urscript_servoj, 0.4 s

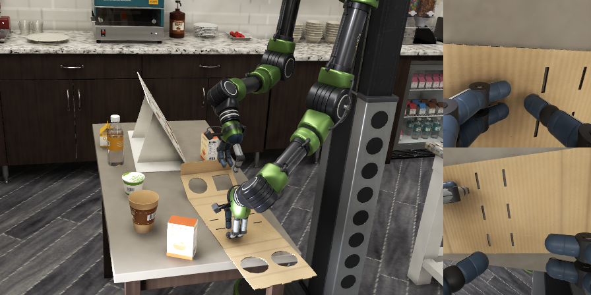R joints -39 5 86 44 -66 113, 385 143 148, -2 16 -99, 11 -98 -16, 46, tips 0 -32 130, 12 31 130, -12 31 130. L joints 32 8 55 52 -95 54, 418 278 23, 5 -33 -94, 12 -93 34, 12, tips 0 15 145, 12 -14 146, -12 -14 146. Torso joints 822. Base. Camera 845 1497 811, -28 -88 -38, -96 27 6
servoj([-0.6875, 0.0798, 1.4958, 0.7660, -1.1523, 1.9763]) # right
rq_move(162) # right
set_thumb([0.000, -0.032, 0.130]) # right
set_index([0.012, 0.031, 0.130]) # right
set_middle([-0.012, 0.031, 0.130]) # right
servoj([0.5553, 0.1386, 0.9569, 0.9100, -1.6580, 0.9463]) # left
rq_move(230) # left
set_thumb([0.000, 0.015, 0.145]) # left
set_index([0.012, -0.014, 0.146]) # left
set_middle([-0.012, -0.014, 0.146]) # left
set_torso([0.822])
set_base([0.000, 0.000, 0.0000])

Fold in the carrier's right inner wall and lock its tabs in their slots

servoj([-0.4403, -0.1019, 1.7800, 0.9631, -1.3574, 1.8442]) # right
set_thumb([0.000, -0.033, 0.129]) # right
set_index([0.012, 0.031, 0.131]) # right
servoj([0.5567, 0.1586, 0.8921, 0.9077, -1.6338, 0.9151]) # left
rq_move(180) # left
set_index([0.012, -0.038, 0.152]) # left
set_middle([-0.012, -0.039, 0.152]) # left
set_torso([0.821])
